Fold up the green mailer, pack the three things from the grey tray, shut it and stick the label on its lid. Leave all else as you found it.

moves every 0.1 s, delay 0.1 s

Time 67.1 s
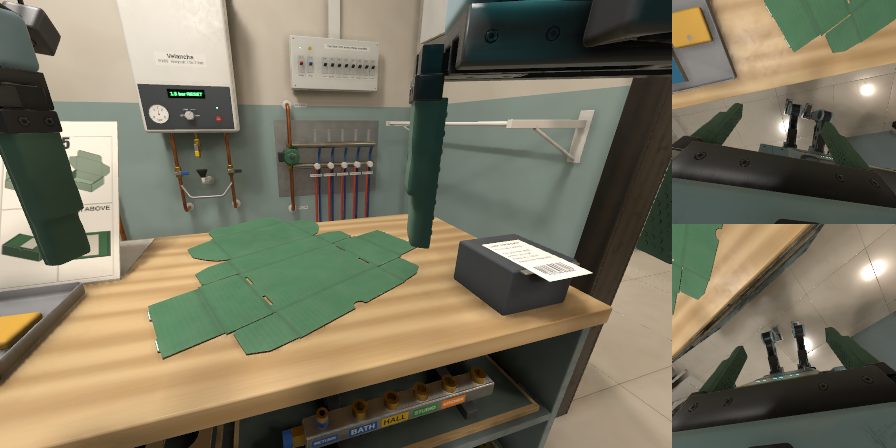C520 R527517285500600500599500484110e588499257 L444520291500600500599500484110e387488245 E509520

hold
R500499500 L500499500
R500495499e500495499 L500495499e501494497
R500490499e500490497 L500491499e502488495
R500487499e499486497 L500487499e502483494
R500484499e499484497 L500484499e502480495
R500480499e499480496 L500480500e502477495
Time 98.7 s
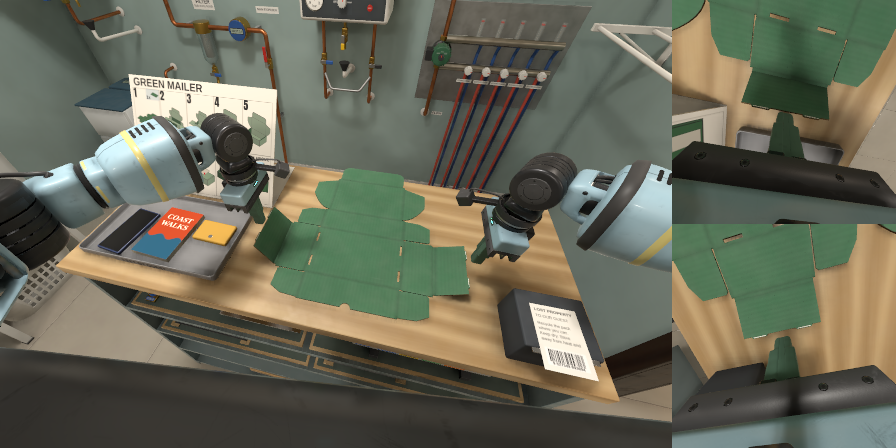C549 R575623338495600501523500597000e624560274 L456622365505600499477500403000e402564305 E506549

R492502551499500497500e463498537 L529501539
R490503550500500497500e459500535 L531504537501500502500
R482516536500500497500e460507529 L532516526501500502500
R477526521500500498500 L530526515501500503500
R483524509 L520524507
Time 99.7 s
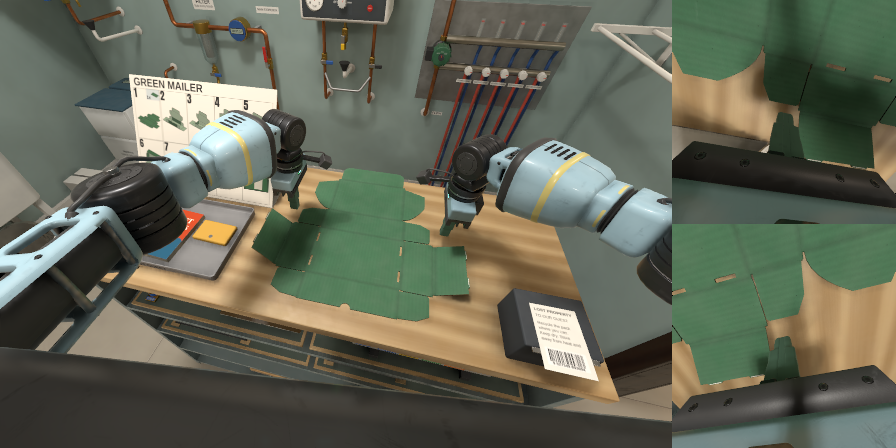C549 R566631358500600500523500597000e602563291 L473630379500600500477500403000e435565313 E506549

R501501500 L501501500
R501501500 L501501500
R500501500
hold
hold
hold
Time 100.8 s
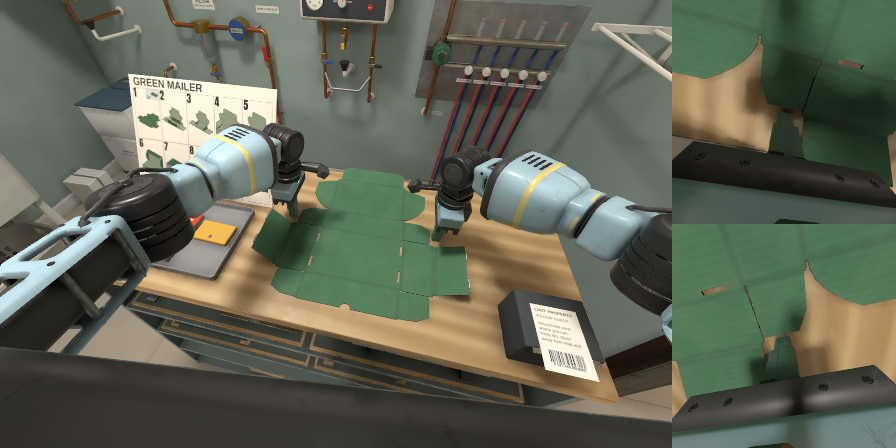C549 R563639359501600500522500598000e597567292 L472639379500600500479500402000e438569311 E506549

R494506500 L508504498
R492506500 L508502498
R491505500 L506501499
R491502500 L504498500
R491499500 L504495500
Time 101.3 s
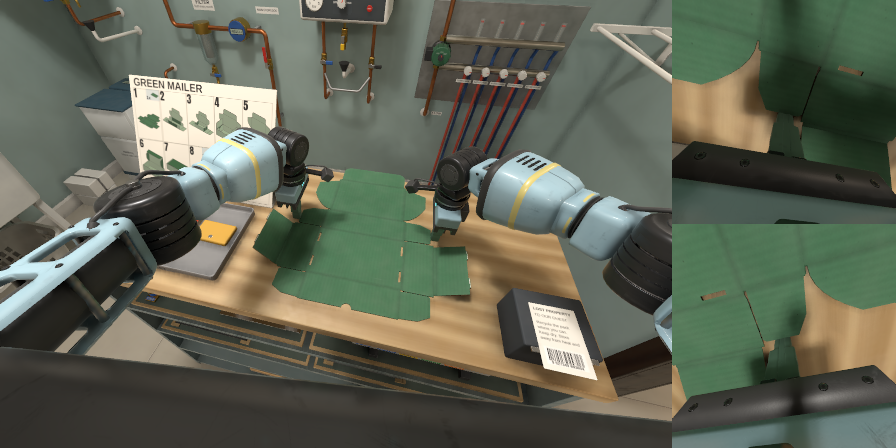C549 R562639360502600500522500597000e595567293 L473639379499600500479500402000e439569312 E506549

R490494500 L506491499
R491489500 L509488498
R489485501503499503500 L512486497502501496500
R487485502504499504500 L514485496503501495500
R484486502506499505500 L516486496504501494500e482495501
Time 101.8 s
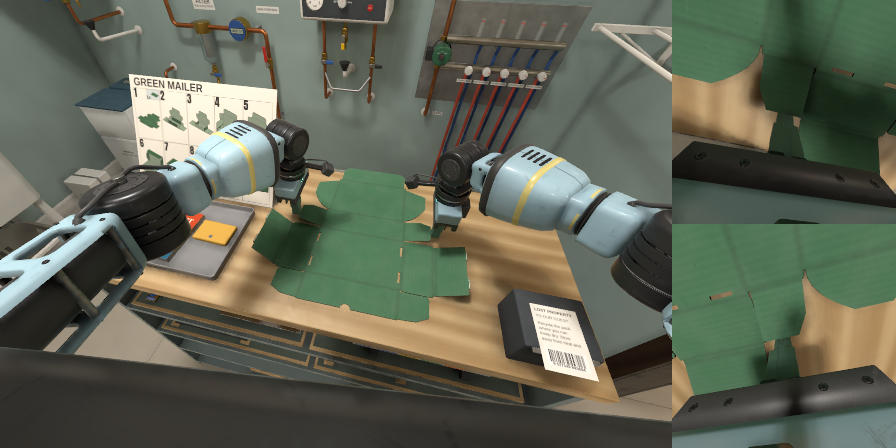C549 R561634360501600502522497597000e598565293 L474633378500600503479503402000e434567312 E506549

R481488503507499505500 L519488495504501492500e483496500
R477491505507499506500 L521491494504501491500
R475492508508499506500e501497500 L524491495504501491500
R472494508507499506500 L527494494503501491500
R471495507506499506500 L530497494502501492500
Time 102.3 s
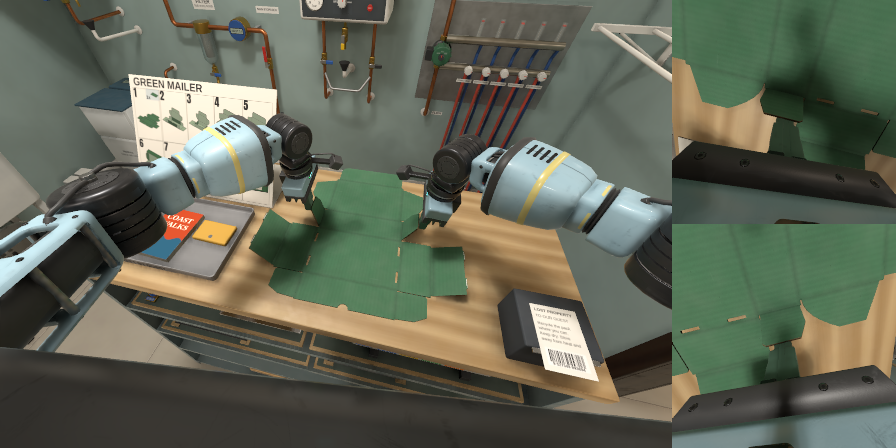C549 R549628362492598516521486597000e599564292 L486628375515598511479514403000e427567311 E506549

R472501506504499506500 L527502494501501494500
R474507505502499505500 L525507494500500495500
R477512504500500504500 L522513495499500496500
R480515504500500503500 L519517496499501497500
R485516504 L515517497
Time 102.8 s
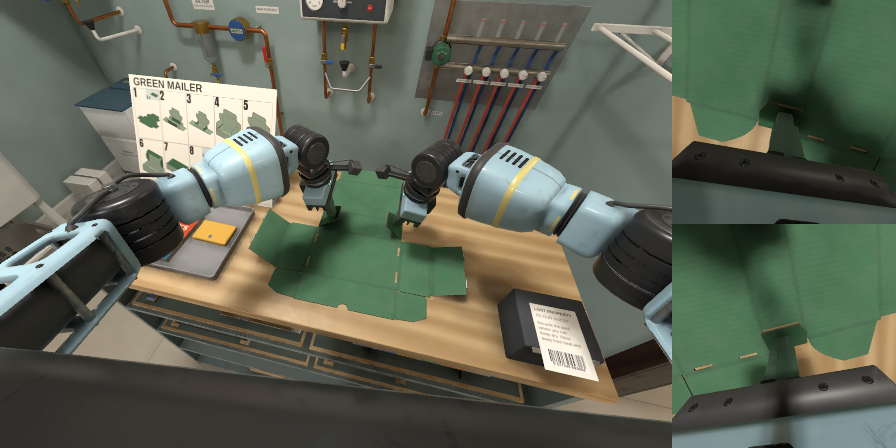C549 R535634365484597519522485596000e591568294 L500633372524597510479515404000e434571311 E506549

R488515503 L512515498
R492511502 L507511498
R496506501 L504504498
R496488501 L503487498
R494470502e503483504 L504470498e493484505
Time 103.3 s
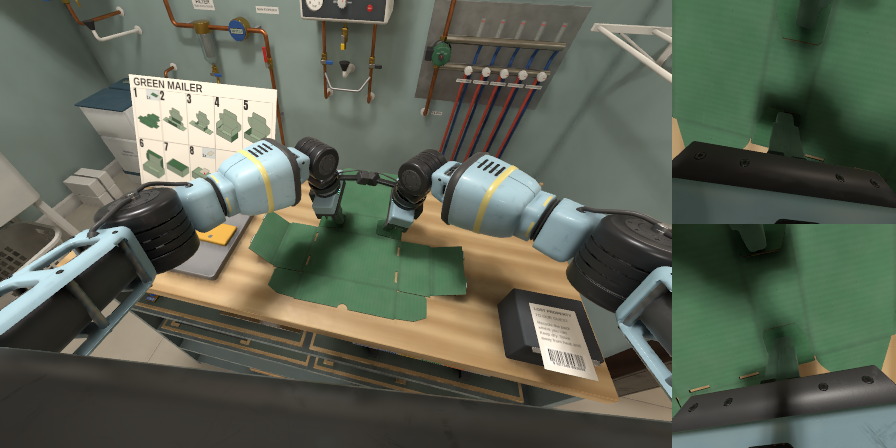C549 R531635366484597519522485596000e587570295 L503634371524597510478515404000e437572310 E506549

R496457502e505476504 L501457500e491477506
R500459497 L497458496
R511477479498500498500 L481475485499500503500
R521495461496500497500 L465494473498499505500
R525505450494500496500 L458505467497499506500
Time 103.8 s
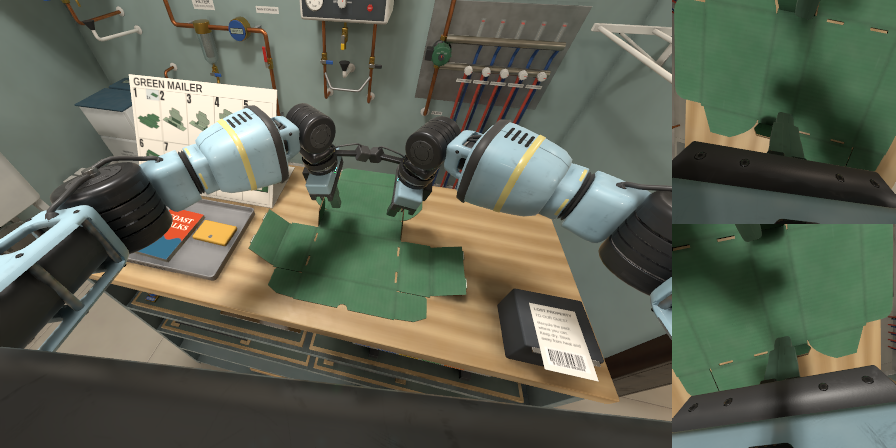C549 R536620355486598516521487597000e597562293 L493619363519598509479513403000e424565311 E506549

R526504448494500495500e536497481 L457507466496500506500
R527504449494501495500e534495480 L456508467496500507500
R527504450494501496500 L456507468496500507500
R524506450494500496500 L457509467496500506500e463498485
R522509449494500495500 L457513465497499506500
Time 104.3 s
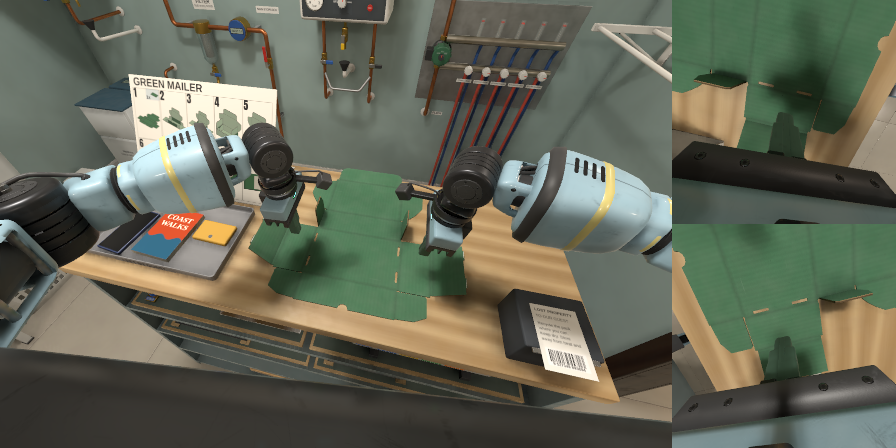C549 R550622328495600507521494598000e615560282 L470623345507600504478505403000e402566305 E506549

R517519451493500495500 L462520465497499507500
R513527455494501495500 L468526466496500506500
R508520473496501497500 L482518479497500504500
R503506491 L494506493
R500501499
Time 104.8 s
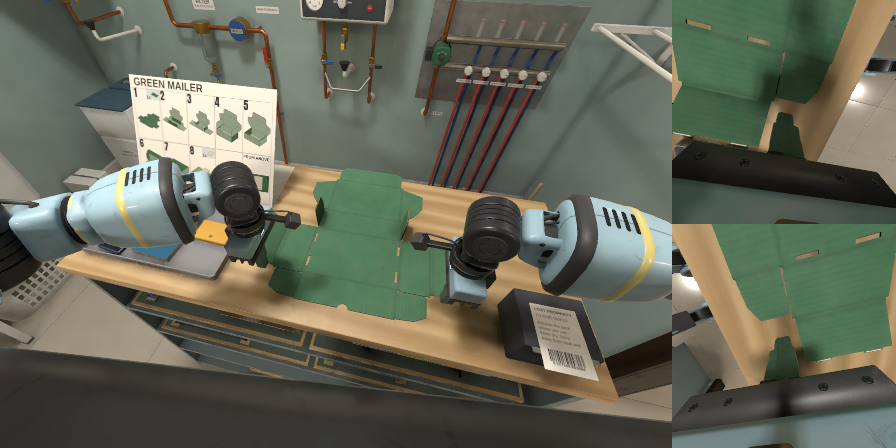C549 R555630313500600500522499597000e621564276 L459631334500600500479501402000e391568298 E506549

hold
hold
hold
R500499500
hold
hold
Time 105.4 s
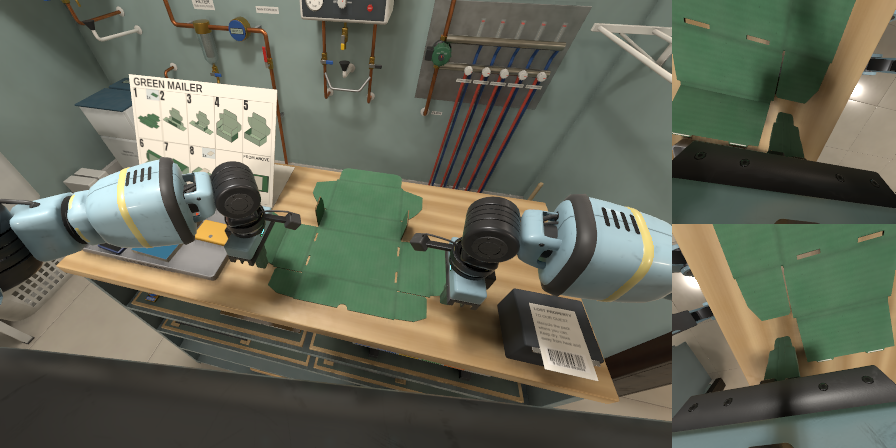C549 R554630313500600500522500598000e621564276 L459631334500600500479500402000e391568298 E506549

hold
R494514500 L500512498
R489527500500499500500 L501524496
R491527500 L501525497
R495517501e495505503 L503515499
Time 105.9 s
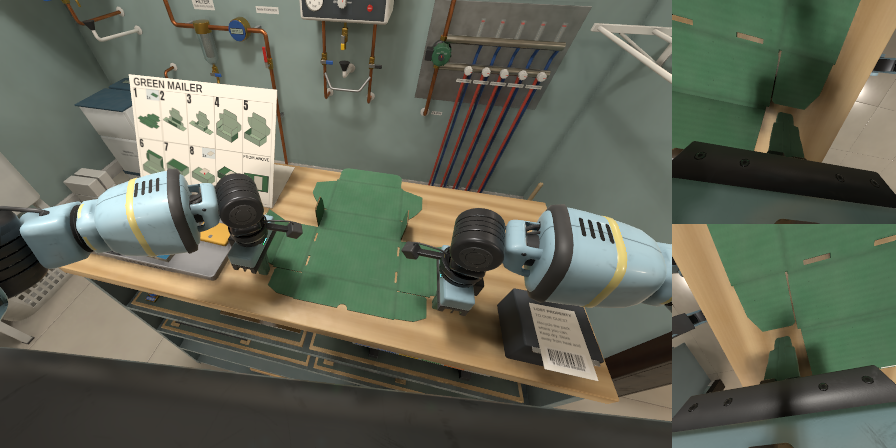C549 R551638313500600500521500598000e618568277 L460638333500600500479500402000e392571297 E506549

R495508501 L505507499
R492504502 L508503498
R490504502 L509502497
R491503502 L507501498
R491501502 L507498498
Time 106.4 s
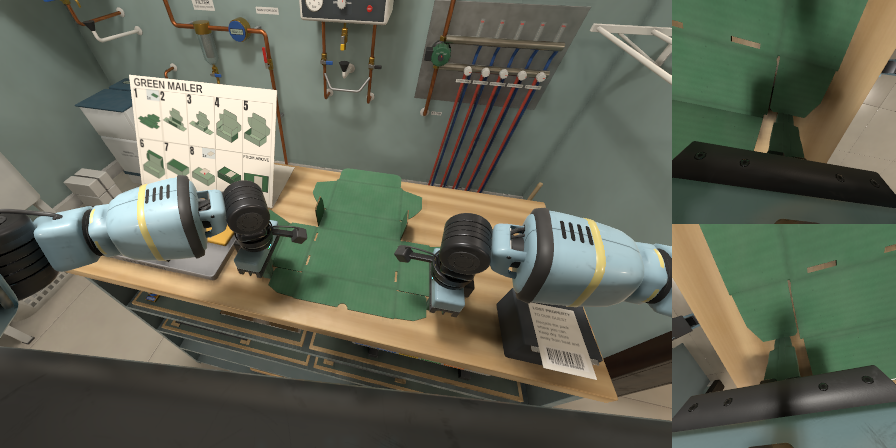C549 R550639314502600499522500598000e616568280 L461639333499600500479500402000e394572298 E506549

R491498502 L507495498
R491494502 L508491498
R490490502 L510488498
R488486502501500504500 L513487497500501496500
R485485502501499505500 L515487496499501495500
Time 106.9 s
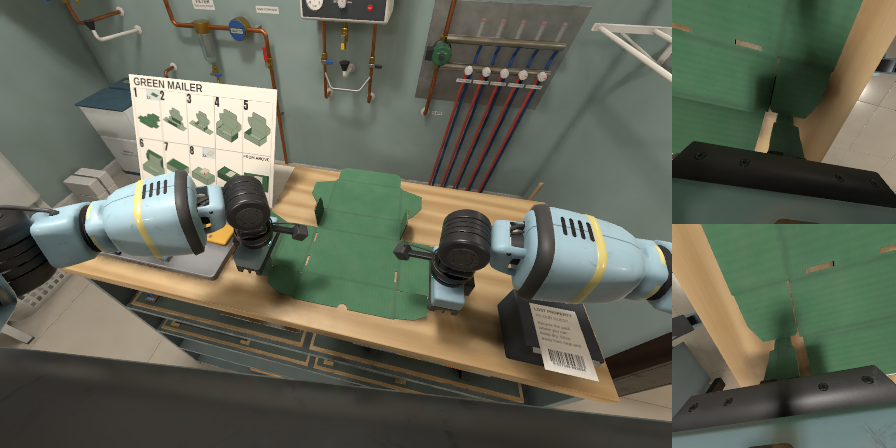C549 R549635314502600499522500598000e615567280 L462634333499600501479501402000e394571299 E506549

R483486503502499507500 L517487495499501494500
R482489503502500507500 L520489494498501493500e503496504
R477492504502500508500 L523492493498501492500
R475491505501500508500 L523492495498500493500
R472491505501500507500 L526492494498500493500
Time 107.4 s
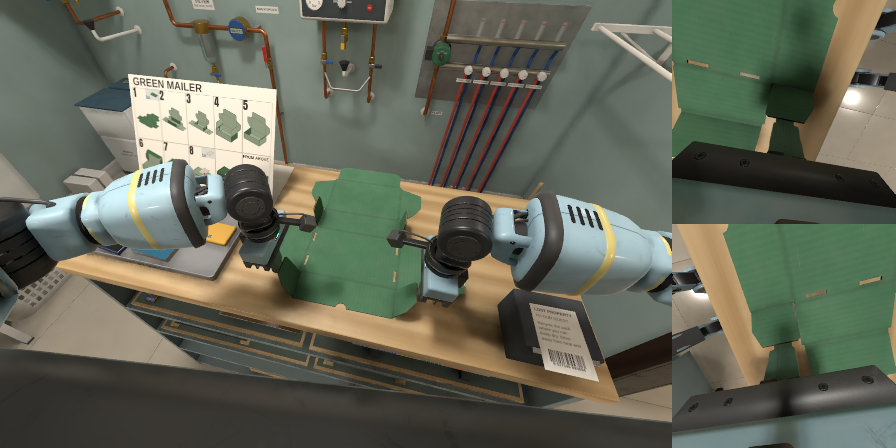C549 R539629315491600502522500598000e614566281 L471629330509600498478500402000e396569300 E506549

R472494506502500507500 L529494493498500493500
R473501507502500506500 L527501493499500494500
R475508506501500505500e485506508 L525508493499500494500
R479515506501500504500 L520513495499500496500
R482518506501500503500 L518516497500500497500
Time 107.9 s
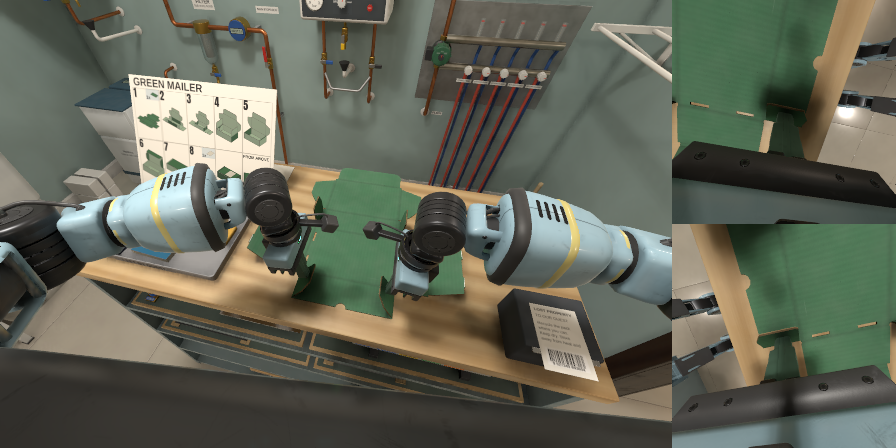C549 R524632319481598504522500598000e606570286 L486631326519598496478500402000e402574302 E506549

R486519504 L515518498
R490515503 L511516499
R493511501 L506512499
R496505500 L504504499
R495491499 L503487498
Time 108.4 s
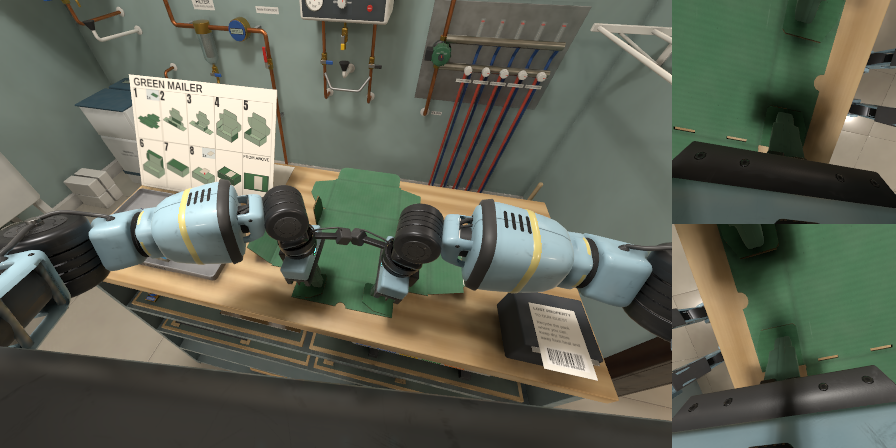C549 R521637321480598505522499598000e602574288 L490637326520598496478501402000e406578303 E506549

R494474499 L503470498
R497459500 L501457499
R500458499 L501457498e499478508
R501474499 L501474499
L501491501
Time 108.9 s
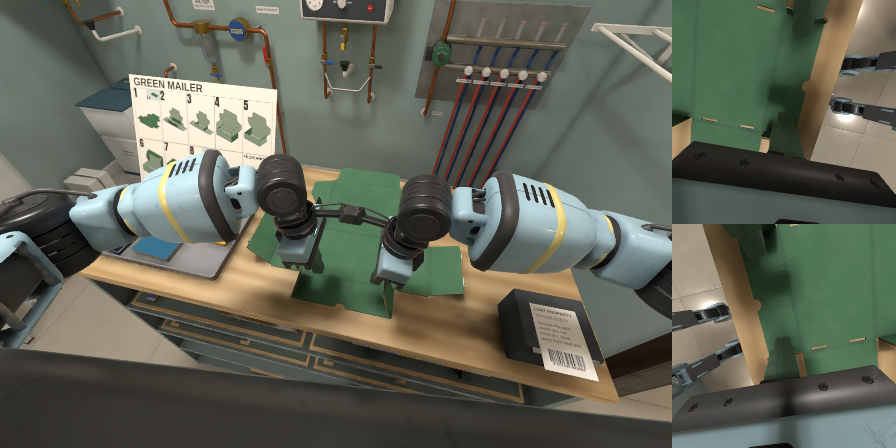C549 R519620320480598505522500598000e602566290 L491619325520598497478501402000e406569306 E506549

L500500501499500500500
hold
hold
hold
R500500500
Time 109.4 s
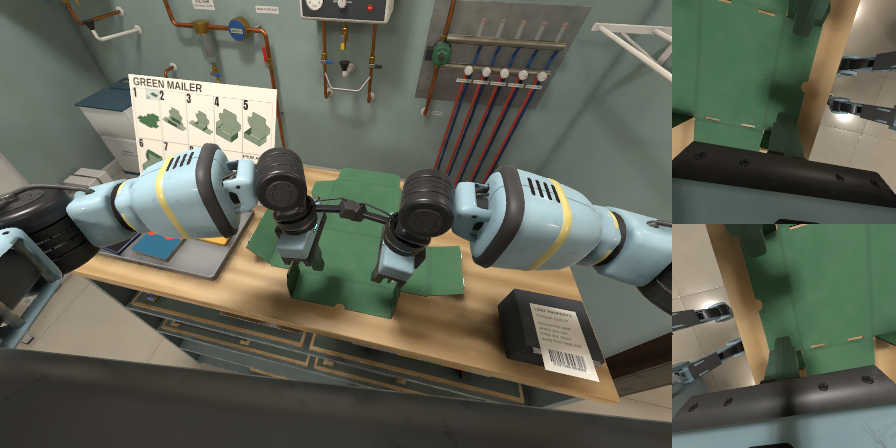C549 R519620320480598505522500598000e602566289 L491618325520598496478500402000e406569305 E506549

hold
R503501499499500498540e500495501 L507502506500500498540
R510502496498500493540 L524506521498500493540
R517503495498500488540 L539511534497500488540
R521504495497500486540 L545515539497500487540
